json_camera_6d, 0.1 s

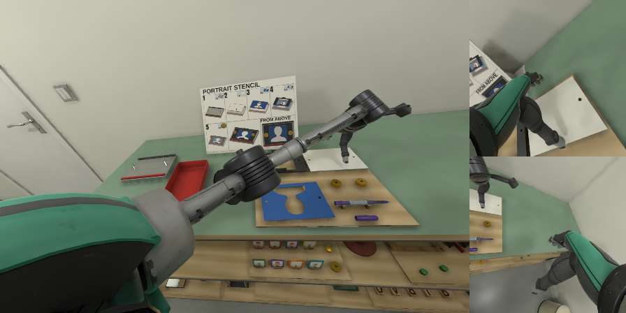R 454 19 152, 14 80 58, 64 -52 56, 96, tips 15 -12 123, 21 106 124, 4 106 125, -13 107 122, -28 104 102. L 366 -26 574, 13 80 58, -4 59 -81, 96, tips 15 26 114, 21 -120 115, 4 -121 116, -13 -121 112, -28 -117 92. Base. Head 41 26. Camera 410, -14 -80 -58
{"right": {"position": [0.454, 0.019, 0.152], "rotation": [-0.755, -0.292, 0.587, 0.640, -0.521, 0.565], "gripper": 0.096, "thumb": [0.015, -0.012, 0.123], "index": [0.021, 0.106, 0.124], "middle": [0.004, 0.106, 0.125], "ring": [-0.013, 0.107, 0.122], "little": [-0.028, 0.104, 0.102]}, "left": {"position": [0.366, -0.026, 0.574], "rotation": [0.991, -0.077, -0.109, -0.043, 0.590, -0.806], "gripper": 0.096, "thumb": [0.015, 0.026, 0.114], "index": [0.021, -0.120, 0.115], "middle": [0.004, -0.121, 0.116], "ring": [-0.013, -0.121, 0.112], "little": [-0.028, -0.117, 0.092]}, "base": [0.000, 0.000, 0.000], "head": [0.715, 0.460]}

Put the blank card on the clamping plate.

{"right": {"position": [0.453, 0.019, 0.152], "rotation": [-0.755, -0.291, 0.587, 0.640, -0.521, 0.565], "gripper": 0.096, "thumb": [0.015, -0.012, 0.123], "index": [0.021, 0.106, 0.124], "middle": [0.004, 0.106, 0.125], "ring": [-0.013, 0.107, 0.122], "little": [-0.028, 0.104, 0.102]}, "left": {"position": [0.362, -0.024, 0.568], "rotation": [0.991, -0.072, -0.115, -0.051, 0.591, -0.805], "gripper": 0.096, "thumb": [0.015, 0.026, 0.114], "index": [0.021, -0.119, 0.115], "middle": [0.004, -0.121, 0.116], "ring": [-0.013, -0.121, 0.112], "little": [-0.028, -0.117, 0.092]}, "base": [0.000, 0.000, 0.000], "head": [0.713, 0.460]}
